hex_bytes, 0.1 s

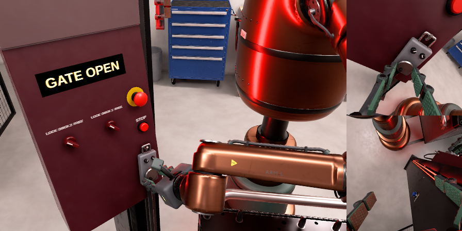R -30 212 880, 0 100 0, -12 0 -99, 138. L -55 562 541, -44 56 70, 73 -23 64, 41. Camera 1523, 0 54 84, 100 0 0

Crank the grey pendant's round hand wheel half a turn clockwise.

8008008008008008000007FB7FF80384E7FE8D0B79
